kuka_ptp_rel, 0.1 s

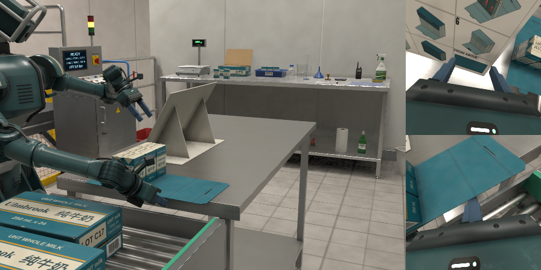R joints 62 41 -70 47 -53 49 -76, 661 -286 -11, 49 64 -60, 80 -61 0, 0. L joints 60 48 -53 127 48 -91 -126, 488 169 158, 63 -11 -77, -17 -99 0, 78. Torso joints 428. Base. Camera 945 -1456 471, -13 96 -23, 99 14 0

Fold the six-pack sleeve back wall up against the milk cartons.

R: PTP_REL {A1 0.39, A2 -0.43, A3 0.35, A4 -0.92, A5 0.29, A6 1.37, A7 -0.92}
R: GRIP(0.8)
L: PTP_REL {A1 -0.02, A2 0.02, A3 0.01, A4 -0.03, A5 0.01, A6 0.05, A7 -0.03}
